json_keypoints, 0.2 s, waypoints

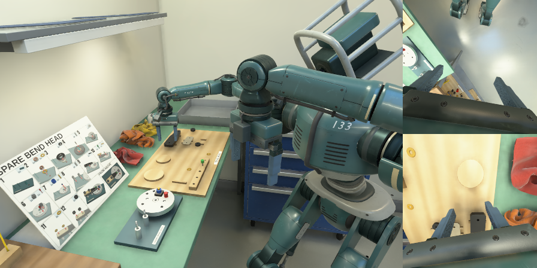R 315 -643 93, 0 1 -100, 82 -58 0, 64. L 414 47 327, 0 0 -100, 0 100 0, 110. Base. Camera 779 442 662, -46 -78 -43, -85 53 -4
{"right": {"points": [314.9, -643.8, 212.8, 281.0, -619.0, 92.8, 349.5, -667.2, 92.7]}, "left": {"points": [414.3, 46.7, 447.4, 414.2, 111.5, 327.3, 414.4, -18.5, 327.5]}, "base": [0.0, 0.0, 0.000]}

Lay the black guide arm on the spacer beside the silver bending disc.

{"right": {"points": [283.2, -689.3, 207.7, 251.8, -661.3, 87.8, 315.4, -715.9, 87.7]}, "left": {"points": [414.1, 46.6, 447.5, 414.1, 111.5, 327.4, 414.2, -18.5, 327.6]}, "base": [-0.3, -0.3, 0.000]}
